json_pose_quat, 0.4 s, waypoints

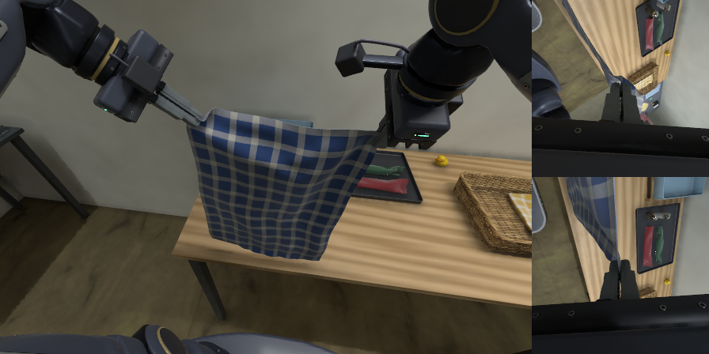R 382 -127 503, 42 -1 -91, 91 0 42, 2. L 376 179 518, 30 -58 -76, 79 -30 54, 2. Base. Head 8 45. Camera 52 11 725, 70 10 -71, 14 -99 0
{"right": {"position": [0.382, -0.127, 0.503], "rotation": [0.156, 0.692, 0.689, 0.149], "gripper": 0.002}, "left": {"position": [0.376, 0.179, 0.518], "rotation": [0.348, 0.806, 0.478, -0.023], "gripper": 0.002}, "base": [0.000, 0.000, 0.000], "head": [0.141, 0.786]}

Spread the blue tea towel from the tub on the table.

{"right": {"position": [0.373, -0.127, 0.491], "gripper": 0.000}, "left": {"position": [0.365, 0.182, 0.492], "rotation": [0.348, 0.806, 0.479, -0.024], "gripper": 0.000}}
